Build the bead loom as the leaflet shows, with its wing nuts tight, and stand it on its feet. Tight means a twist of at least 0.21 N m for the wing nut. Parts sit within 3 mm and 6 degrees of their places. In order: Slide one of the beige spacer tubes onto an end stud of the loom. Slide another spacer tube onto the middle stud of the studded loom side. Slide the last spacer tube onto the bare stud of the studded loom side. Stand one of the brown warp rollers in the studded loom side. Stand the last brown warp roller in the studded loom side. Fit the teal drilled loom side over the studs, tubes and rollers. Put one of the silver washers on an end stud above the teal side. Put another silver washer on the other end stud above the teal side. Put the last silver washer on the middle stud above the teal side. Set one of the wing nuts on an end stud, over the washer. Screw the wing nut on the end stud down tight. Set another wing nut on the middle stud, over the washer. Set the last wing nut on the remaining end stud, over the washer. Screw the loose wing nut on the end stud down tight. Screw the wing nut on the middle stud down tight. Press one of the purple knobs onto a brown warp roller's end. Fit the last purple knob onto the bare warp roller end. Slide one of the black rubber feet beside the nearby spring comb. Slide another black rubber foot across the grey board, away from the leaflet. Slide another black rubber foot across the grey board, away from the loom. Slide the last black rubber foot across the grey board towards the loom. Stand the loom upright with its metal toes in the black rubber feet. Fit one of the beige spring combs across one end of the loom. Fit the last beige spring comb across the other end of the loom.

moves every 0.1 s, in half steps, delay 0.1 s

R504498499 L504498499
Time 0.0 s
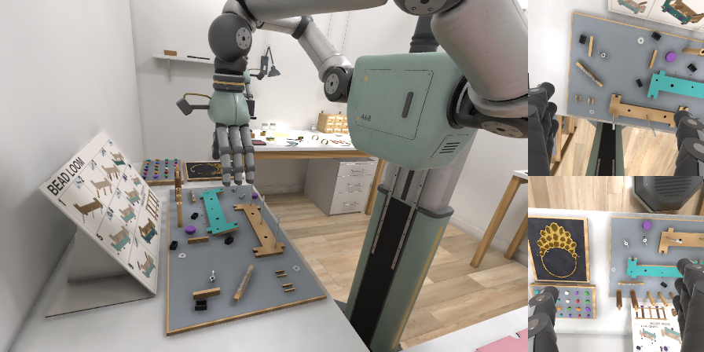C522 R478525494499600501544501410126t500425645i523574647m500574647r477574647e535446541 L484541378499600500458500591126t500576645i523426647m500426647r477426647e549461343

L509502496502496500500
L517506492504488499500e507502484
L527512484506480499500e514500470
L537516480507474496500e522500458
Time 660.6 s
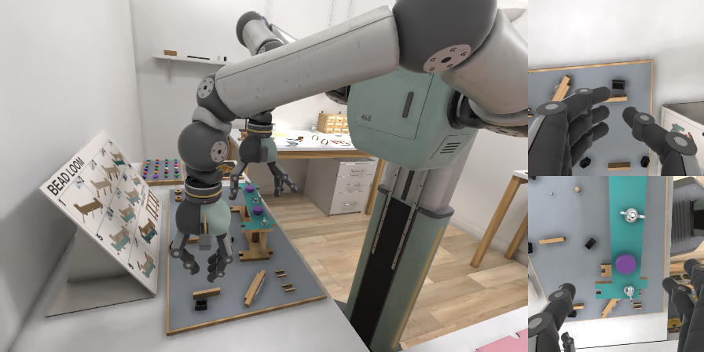C522 R500565399500600499596500528117t500434648i523593636m500569648r477602629e491465467 L479582347500600500401499485014t500517645i523485647m500485646r477485646e547478333

Ri500507495
Ri500505496
Lt500503501i500496502m500497501r500495502
Lt500517505i500482504m500483505r500482504
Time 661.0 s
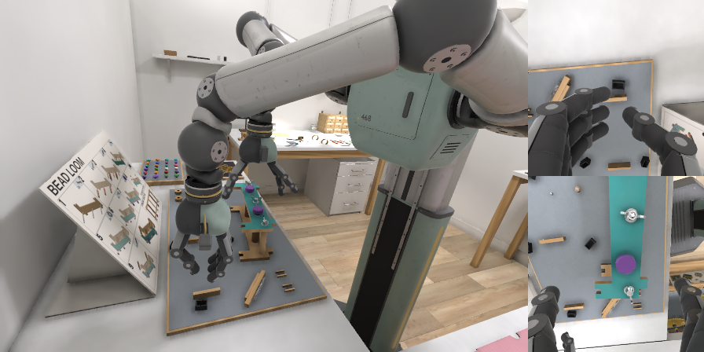C522 R500565399500600499596500528126t500425645i523602630m500573647r477602629e491465467 L479582347500600500401499485014t500517645i523485647m500485646r477485646e547478333

Lt500537506i500441499m500462505r500441500
Lt500551500i500432491m500450500r500431491
Lt500543496i500442484m500457495r500442484
Lt500527495i500468486r500469485
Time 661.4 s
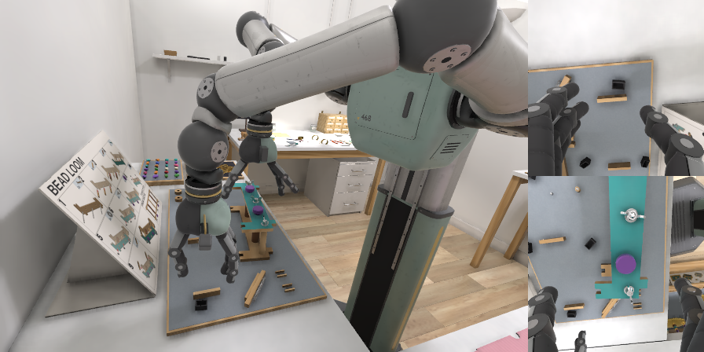C522 R500565399500600499596500528126t500424645i523602629m500573647r477602629e491465467 L479582347499600500401499485076t500545651i523437650m500452652r477437650e547478333

Lt500517495i500484490r500486492
Lt500509497i500489492r500489492
Lt500505498i500492493r500491493
R494500499500502500500t500504500m500497499 L502506500t500498499m500503500
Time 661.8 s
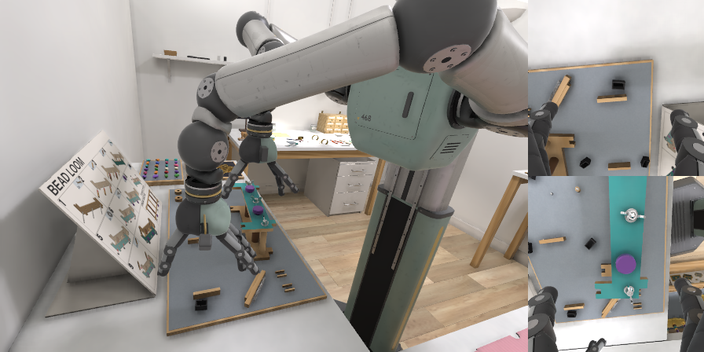C522 R500565399500600499596500528126t500424645i523602629m500573647r477602629e491465467 L479582347500600500401500485126t500574646i523402633m500427647r477402634e547478333

R479502496500506500500t500507500m500494499 L500522498t500494499m500507500
R464504496500508500500t500510500m500491500 L500538498t500491500i500498499m500510500
R456504495500510500500t500511500m500490500 L498546498t500490500m500511500r500497497
R450504495500512500500t500510500m500489500 L500546498t500490500m500511500e488546509
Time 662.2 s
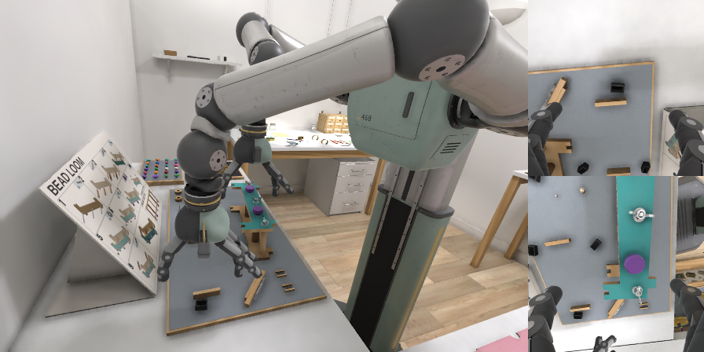C522 R494566398500600499597500524116t500432645i523602629m500566647r477602629e490466466 L478588347500600500401500485115t500567645i523397629m500435647r477400632e546483334

R448502495500514502500t500508500m500489500 L502540498t500492500m500511500e491546504
R448502495500514502500t500506500m500489500 L503528497t500494500m500511500e495534503
R447502493500512500500t500506500m500489500 L504512499t500494500m500511500
R450506495500512500500t500506499m500489500 Lt500494499m500511500
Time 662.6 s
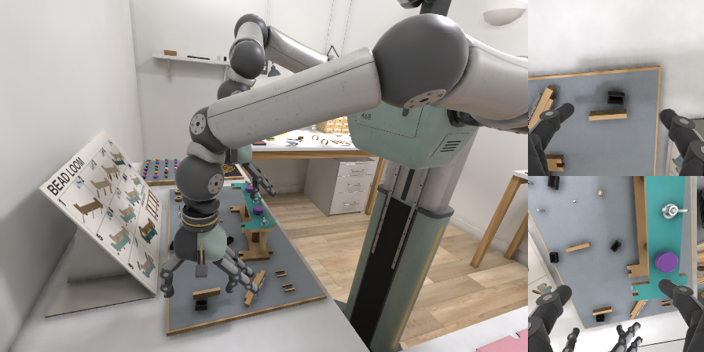C522 R483566397500600499599500515095t500441646i523602629m500554647r477602629e490467465 L478596346500600500401500485094t500559646i523397629m500447647r477401632e545489333

R449502493498512502500t500507499m500488500 Lt500493499m500511500
R452504494500512502500t500508499m500488500 Lt500492499m500512500
R450504495500512500500t500509500m500488500 Lt500491500m500512500
R452510496500512500500t500509500m500488500 Lt500491500m500512500
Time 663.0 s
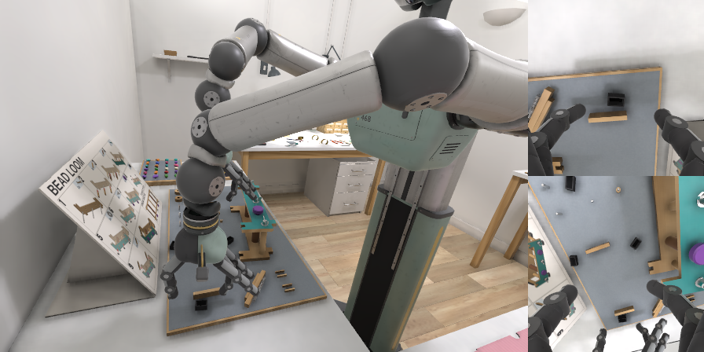C522 R472568395500600500600500506075t500448645i523602629m500540647r477602629e490470463 L478596346499600500401499485074t500552645i523397629m500460647r477401632e545489333

R458520497t500509500m500488500 Lt500491500m500510500
R462530496500502502500t500509500m500488500e500520473 Lt500491500m500505500
R465534497t500509500m500495500 Lt500491500m500504500
R467536497t500510500m500495500 Lt500490500
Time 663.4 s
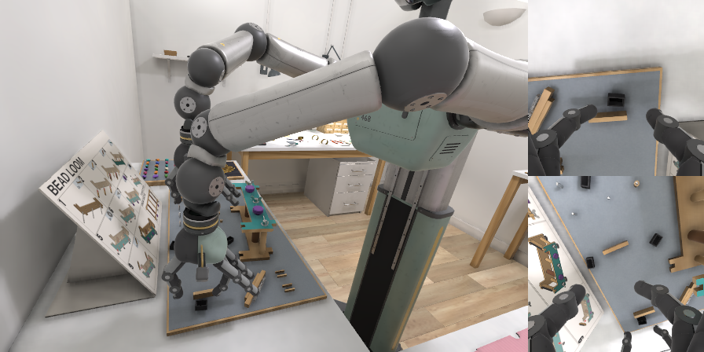C522 R462572394500600500600500500051t500457645i523602629m500526647r477602629e489474458 L478596346500600500401499485053t500542645i523397629m500472647r477401632e545489333

R467538499t500511500 Lt500489500
R467542499t500512500 Lt500498500m500505499
R471544498 Lt500492498i500503502m500515495r500499499
R479546496t500505499i500499501m500491498r500499501 Lt500498500i500501500m500499500r500496497
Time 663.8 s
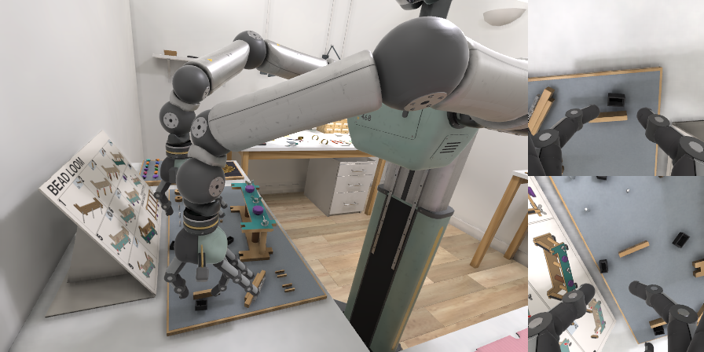C522 R453582393500600500600500500034t500470645i523602629m500522647r477602629e489482452 L478596346499600500401499485039t500533645i523397629m500476646r477401632e545489333

R486550493t500501500i500501500m500499500r500500499 Li500499499m500498501
R490548494t500503500m500501500 Lt500498500m500492502
R493542497t500504500r500501499 Lt500497500
R496526499
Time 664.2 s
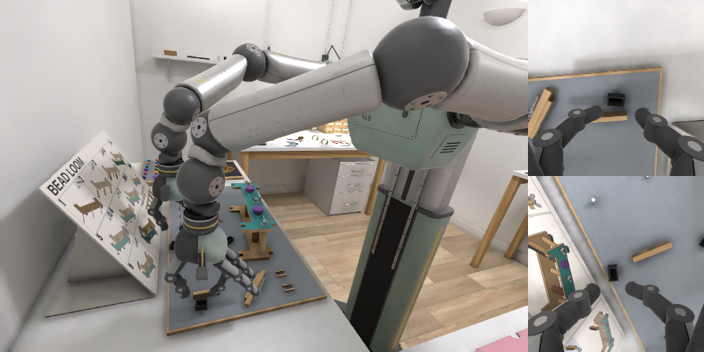C522 R450592392500600500600500500028t500473645i523603629m500519646r477601630e490489448 L478596346499600500401499485036t500530645i523397629m500477646r477398630e545489333

R498510500t500502500
R502500502m500501500
hold
R502498502
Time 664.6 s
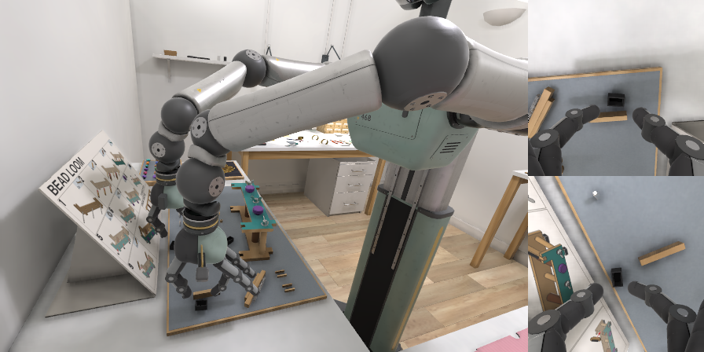C522 R449596392500600500600500500027t500477645i523602630m500521646r477603629e490491447 L478596346499600500401499485036t500528645i523397629m500474646r477397629e545489333

R502506500 L502508500
R505520497498498500500 L502524502
R507526496498496500500 L502532502
R506522499 L500526500
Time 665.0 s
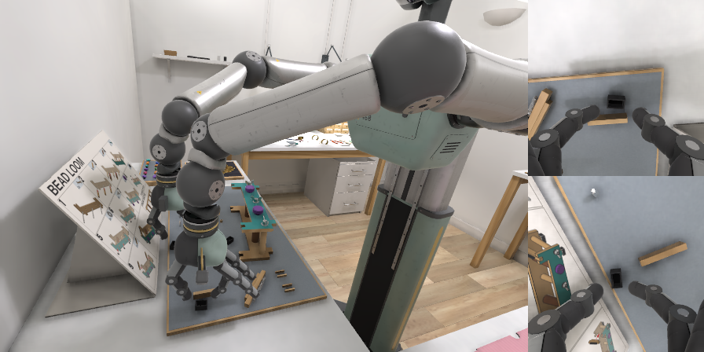C522 R449599391500600499600500501027t500477645i523602630m500522646r477603629e490494446 L478600346500600500401500485036t500528645i523397629m500474646r477397629e545492334

R504516501 L500518502
R502510502 L502512502
R502506502 L504506501
hold
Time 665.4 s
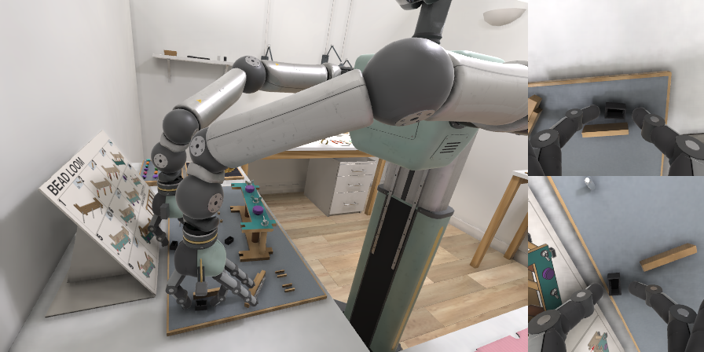C522 R449602391500600499600501502027t500477645i523602630m500522646r477603629e491496446 L478604346500600500401500485036t500528645i523397629m500474646r477397629e544494335

hold
L502498502
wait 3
R503498503
hold
R503498503
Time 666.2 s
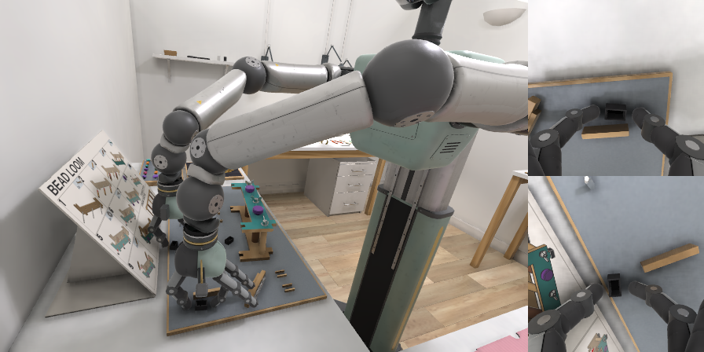C522 R449602391499600499600501502027t500477645i523602630m500522646r477603629e491496446 L478604346499600500401499485036t500528645i523397629m500474646r477397629e544494335

hold
hold
Rt500501500m500499500 Lt500499500m500501500
R502500502t500505500m500495500 Lt500496500m500505500
hold
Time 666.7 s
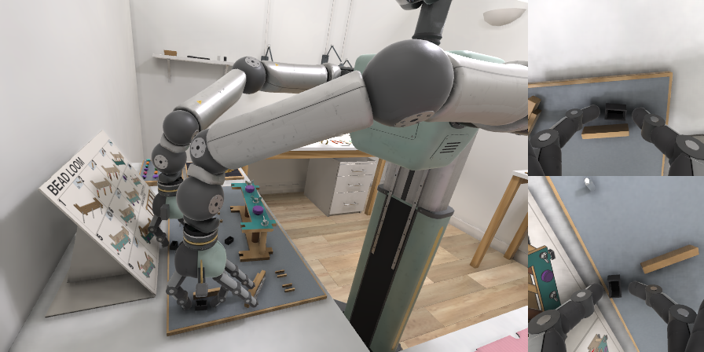C522 R449603391499600499600501502025t500478645i523602630m500520646r477603629e490496446 L478604346500600500401499485034t500527645i523397629m500475646r477397629e544494335

R502500502t500505500m500495500 Lt500496500m500505500
Rt500505500m500495500 Lt500496500m500504500
Rt500501500m500498500 Lt500496500m500503500
Rt500504499i500499501m500493498r500497503 Lt500498500i500501501m500504499r500501501
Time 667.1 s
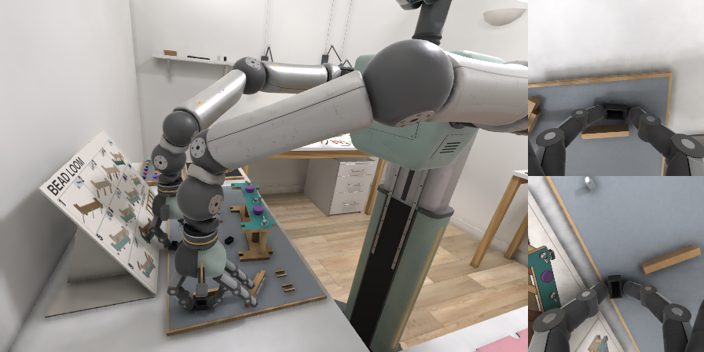C522 R449603391499600499600501502014t500483645i523602630m500515647r477603629e491496446 L478604346500600500401499485024t500522645i523397629m500481646r477397629e544494335

Rt500502500i500501499m500499500r500499500 Lm500501500r500501500
R503498503t500503499i500500499m500496499r500499501 L504498499m500501500
R503498512500496500500t500505498i500498502m500492497r500498502 L512498497500496500500t500496499i500502502m500505498r500501501
R501496522500492500500t500507497i500495505m500488495r500495504e492506512 L522498497t500493498i500506505m500511496r500503503
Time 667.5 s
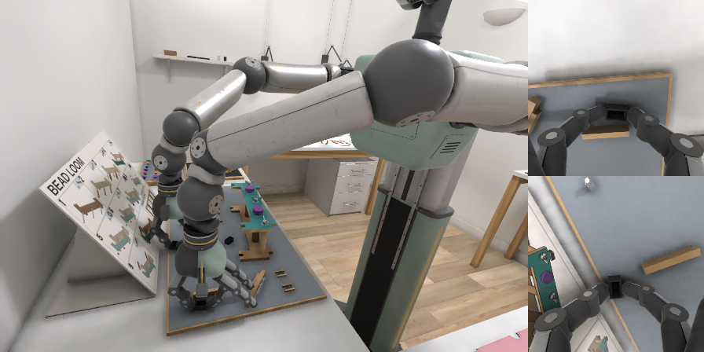C522 R449603392500600499600500503011t500484644i523600632m500513646r477600632e490496447 L479604346500600500401500484021t500521645i523398630m500482646r477399630e544494334

R498496529500490500500i500493505r500493505e492508520 L528498498500504500500t500492498m500512496r500506505
R498498529500490500500t500507498i500493505r500493506e494506520 L531498501500516500500i500506505r500506505
R498498527500490500500i500493505m500489496r500493505 L531498503500524500500t500492498i500506505r500506505
R497494525500490500500i500493504r500493504 L529496504500526500500i500507505r500507505
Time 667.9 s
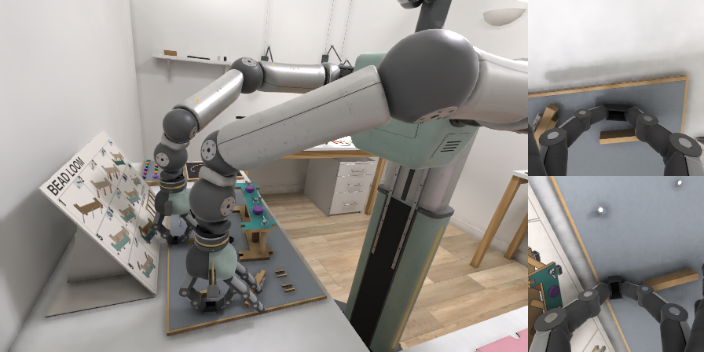C522 R448603398500600499599500511010t500485644i523592638m500512646r477592638e488496453 L485604346499600500400499493019t500520645i523405635m500483646r477404635e547491329

R504496526500490500500i500493504r500494504 L528498504500524500500t500494498i500507505m500510497
R508498529500488500500i500494504m500490496r500495503 L528500504500524500500t500495498m500508497r500507504e509502486
R510498526500488500500t500506498i500493504m500491497r500494503 L528500504500526500500t500496499i500504502m500507498r500507504e511510483
R508500527502488500500t500505498m500492497r500496502 L528498504500526500500i500501501m500506498r500507504e510506488
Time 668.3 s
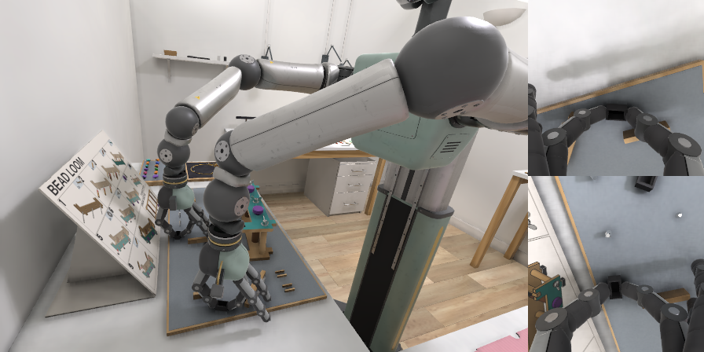C522 R449602402500600499598500518010t500485644i523585642m500512646r477588641e487494457 L489604346499600500400499510019t500520645i523411640m500483646r477411640e549490326

R508500525500488500500i500498501m500493497r500496502 L519498504500528500500t500497499
R508498527500488500500t500504498i500499500r500496502 L509498502500530500500m500505499r500502501
R508496527500488500500t500504499i500500499m500494498r500497501 L505496503500530500500i500496497r500499499
R510500526500486500500i500500499r500499500 L505498505500530500500r500497498e495504505
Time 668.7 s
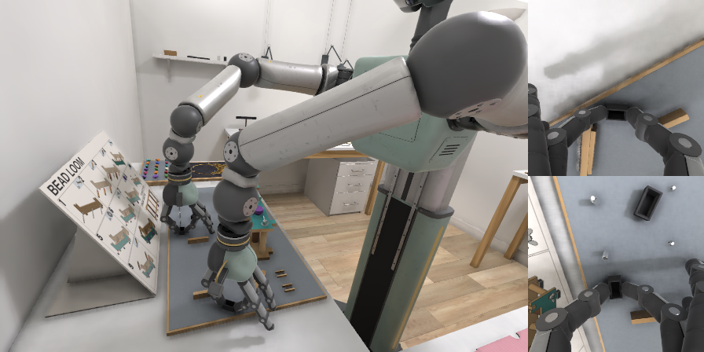C522 R450602408500600499596500527010t500485644i523581644m500512646r477582643e485493463 L492604347499600500405499531020t500520645i523411640m500483646r477417643e551489324

R510500526500486500500t500505498m500492497r500499500e495504522 L505498505500530500500t500497499i500495497m500505498r500496498e498512500
R507498523500488500500i500500501e496510521 L505500503500530500500t500498499i500495496m500504498r500496498e497510503
R505500515t500505498i500500501 L507500503500532500500i500495496m500503499r500496498
Rt500504499r500501500 L505498503500530500500r500496498
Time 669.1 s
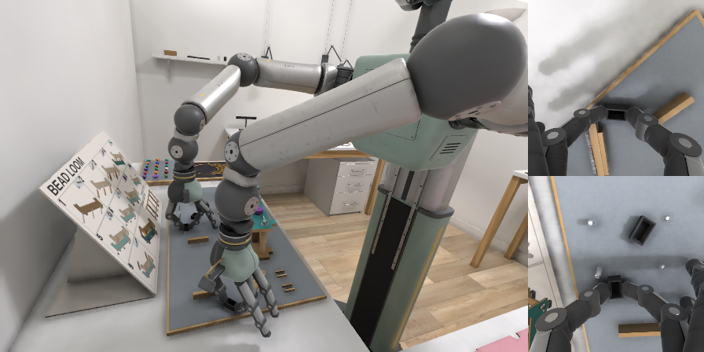C522 R451603413500600499593500536010t500485644i523581644m500513646r477580644e484492469 L493604348499600500416499555020t500520645i523407637m500483646r477412640e551489323

Ri500500499 L505498503500530500500t500495499i500502501m500507498r500498499
L505498503500530500500i500505504m500509497r500503502e497504503
Ri500502499m500493498r500501499 L504498501500530500500t500494498i500507504e500512498
Ri500503499m500494498r500502499 L504498501500528500500i500506504r500504503e498508500
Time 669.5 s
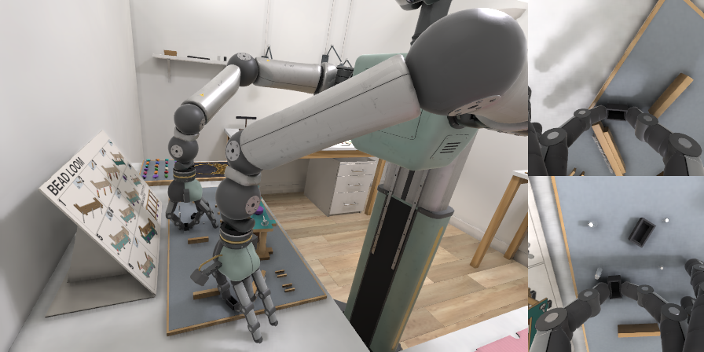C522 R451603413500600499593500536010t500484645i523581643m500512646r477582643e484492469 L493604348499600500431500572019t500520645i523409639m500483646r477412640e551489323

Ri500503499 L505498503500530500500t500496499i500502501m500507498
Rt500503499i500503498m500495498r500503498 L504498507500530500500i500503501m500506498r500501500
Ri500504498m500496498r500504498 L503500514500526500500t500497499i500501501r500496497
Rt500502499i500505497r500505497 L498496521500522502500i500501500m500505499
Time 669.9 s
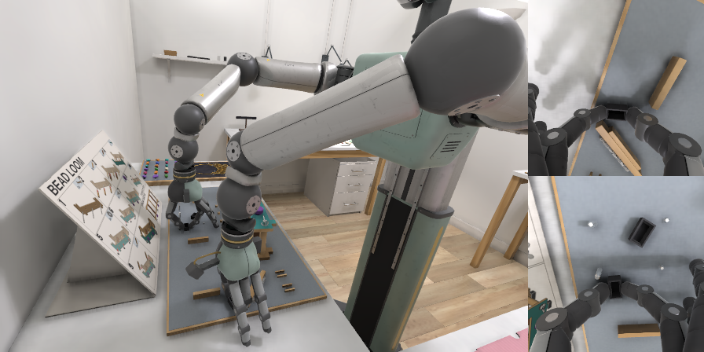C522 R451603413500600499593500536011t500484645i523585641m500513646r477585642e484492469 L494604350500600500448500585020t500520645i523414641m500483646r477414641e551488324

Ri500505497r500505497 L495496526500520500500i500498499r500498499
Rt500503499m500494498 L496498528500520500500t500497499i500498498m500504499r500500499
Rt500505498i500499500m500493497r500501500 L496498528500518500500i500496498r500499499
Rt500506498i500496503m500491497r500496502 L497498525498516500500t500498500i500496497m500503499
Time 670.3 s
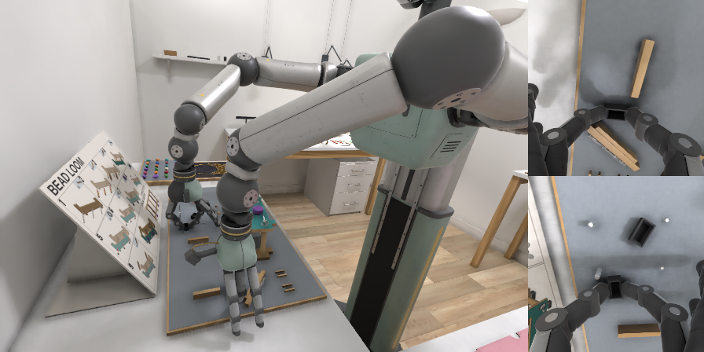C522 R451603413500600499593500536011t500484645i523590639m500513646r477589639e484492469 L493604355500600500460499592020t500520645i523412640m500482647r477411640e549487327

Ri500493504r500493504 L500498527500512500500t500499500i500496497r500496498
Rt500506498i500493504 L501498524i500496497r500496498
Ri500496502r500494503 L502498526i500496497m500502499r500496497
Rt500505498i500496502m500492497 L502498528i500496497r500496497
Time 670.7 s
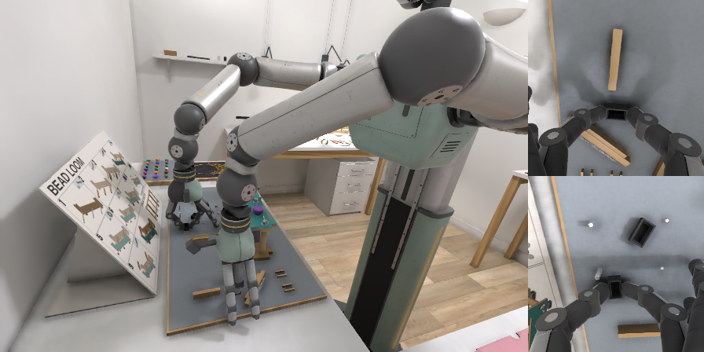C522 R451603413500600499593500536010t500485644i523583643m500512646r477583642e484492469 L492604360500600500466500594021t500521645i523407637m500482647r477406636e547487331

Ri500498501m500493497 L502498526i500496497r500495496
Rt500504499i500499500m500493498r500501500 L500498527
Ri500502499r500502499 L500500527t500498499i500499499m500504499
Rm500494498r500503499 L501500524t500497499i500501501r500499499
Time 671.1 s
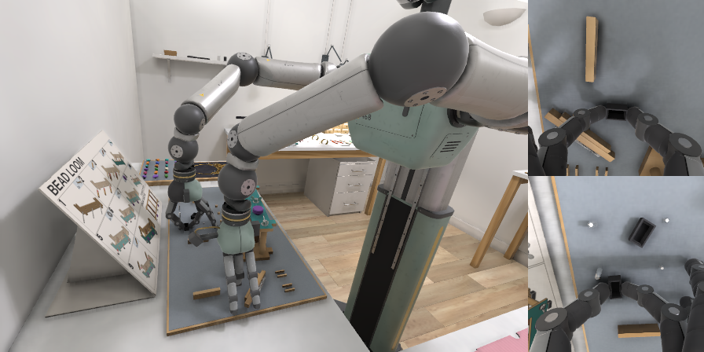C522 R451603413500600499593500536010t500484645i523581644m500512646r477582643e484492469 L492604367500600500466500594021t500520645i523404634m500482646r477401633e545488334

Ri500503498r500503498 Li500502502m500505499r500501501
Rt500503499i500504498m500496498r500504498 L503498503i500502502
Rt500502499i500506497m500497499r500505497 Li500503502r500502501
Ri500507496r500507496 Lm500504499
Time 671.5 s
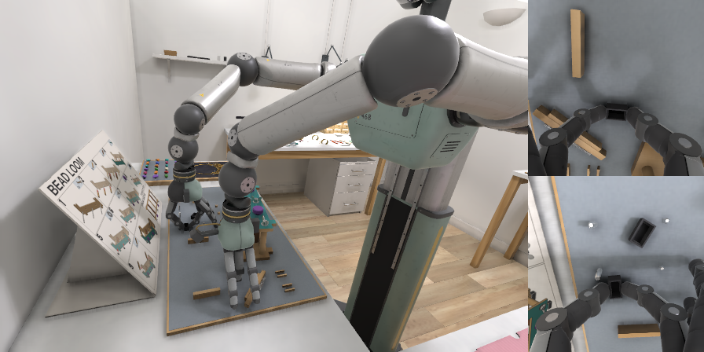C522 R451603413500600499593500536011t500484645i523586641m500513646r477586641e484492469 L492604369500600500466500594020t500520645i523406636m500483647r477402634e544488335

Ri500506496r500507496 Lt500498499i500501500m500503499
Ri500505497 Li500498499m500502499r500501501
Rt500503499i500502498m500495498 Lt500499500i500497498
R502498500 Li500497498r500499500
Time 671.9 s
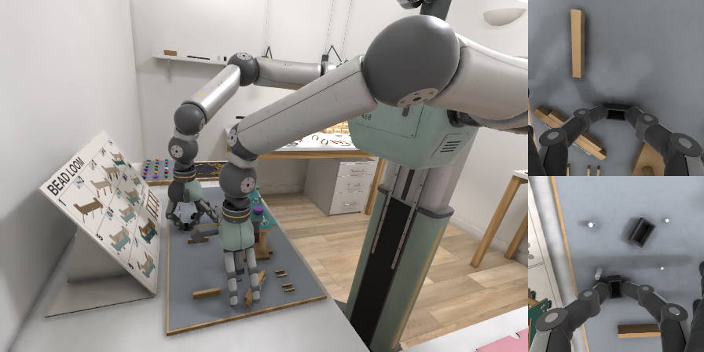C522 R451603413500600499593500536011t500484645i523592637m500513646r477593637e484492469 L492604369500600500466500594021t500520645i523405635m500482647r477404635e544488335

Ri500498501 Lt500497499i500499500m500505498r500501500
R502498500m500494498 Li500502502m500506498r500501501
Rt500504499i500498502r500499500 Lt500496499i500504503r500502501
Ri500497502r500499501 Lt500496499i500502501r500504503
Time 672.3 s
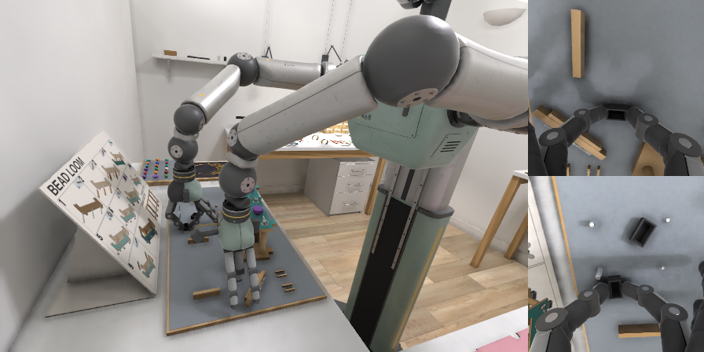C522 R451603413500600499593500536011t500484645i523591638m500513646r477593637e484492469 L492604369500600500466500594020t500520645i523405635m500483646r477404635e544488335

Rr500498501 Lt500495499i500502501m500507498r500503502
R502498500500504502500r500497502 Lt500496499i500504502r500505503
R502500500500506502500t500503499m500495498r500500499 Li500506504m500506498
Ri500501499m500496498r500499500 Lr500504503
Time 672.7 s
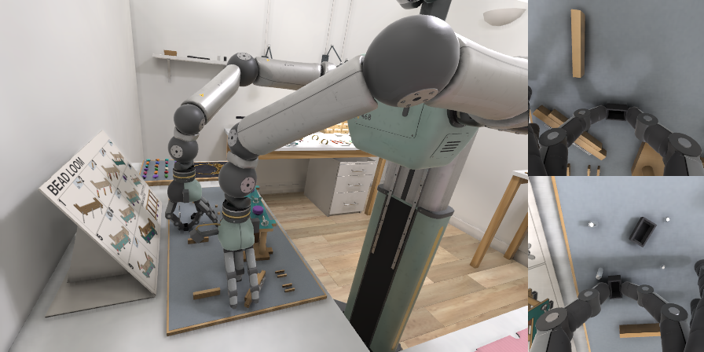C522 R451603413500600499594501534011t500484645i523588640m500513646r477590639e484492469 L492604369500600500466500594020t500520645i523409638m500483646r477409638e544488335

R502498502t500502499i500503499m500496499r500501499 Lt500497499i500502501m500505499r500502501
Ri500503498 Li500499499m500504499r500501500
Rt500503499m500495498 Lt500498499i500497498r500499499
Rt500502500i500499500m500497499 Lt500499499i500499499m500502499
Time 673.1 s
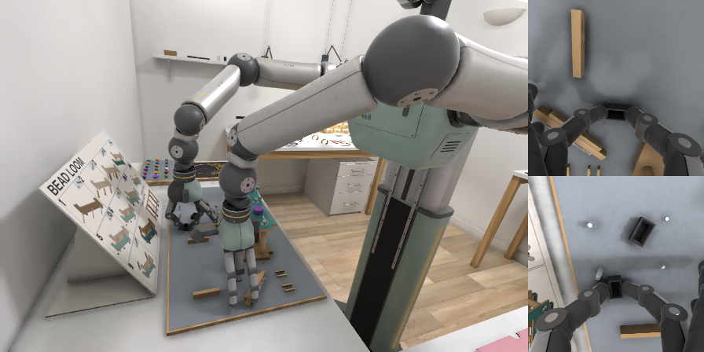C522 R451603413500600499594501533011t500484645i523590639m500513646r477590638e484492469 L492604369500600500466500594020t500520645i523411639m500482647r477412640e544488335

Rt500501500m500500499r500499500 Lt500499500i500501501m500501500r500499500
Rt500499500m500501500 Lt500501500m500499500
Rm500501500 Lr500501501
Rt500498500m500501500 Lt500501500m500499500
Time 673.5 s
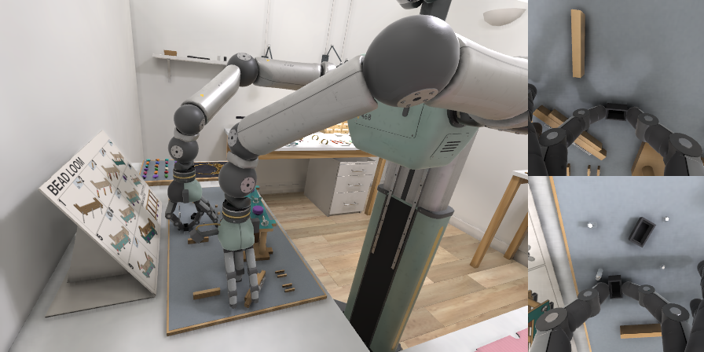C522 R451603413499600499594501533013t500484645i523590638m500514646r477589638e484492469 L492604369500600500466500594022t500521645i523412640m500481647r477410639e544488335

Rm500502500r500501500 Lt500502500m500499500
Rt500495500m500505500 Lt500505500i500499500m500495500r500499500
Rt500495500i500506496m500506500r500506497 Lt500506500i500493495m500494500r500493495
Rt500495500i500509494m500505500r500508494 Li500490493m500494500r500491493
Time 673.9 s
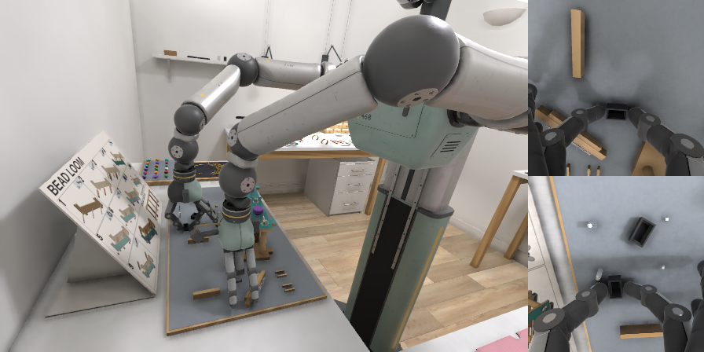C522 R451603413499600499594501533019t500481645i523590638m500517646r477591638e484492469 L492604369500600500466500594028t500524645i523411640m500479647r477410639e544488335

Ri500509493r500509493 Li500491493r500492493
Ri500507494m500502500r500507494 Li500492493r500491492
hold
Rr500503498 Li500496497
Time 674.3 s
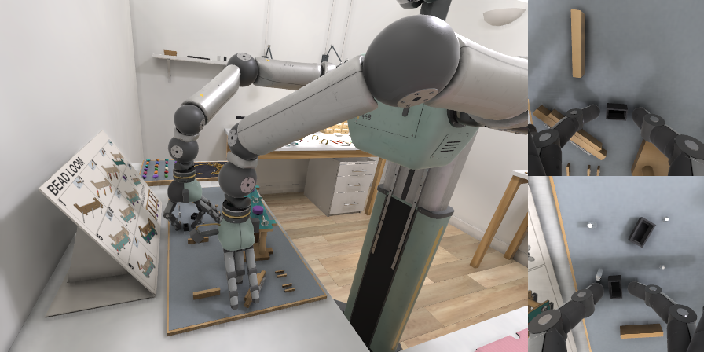C522 R451603413499600499594501533026t500477645i523600631m500521646r477600631e484492469 L492604369500600500466500594036t500527645i523401632m500474647r477404635e544488335

Ri500502499 Lr500493494
R502494500 L502494502i500499499r500493494
R504486499 L502486500
R504474499 L502474500r500498498
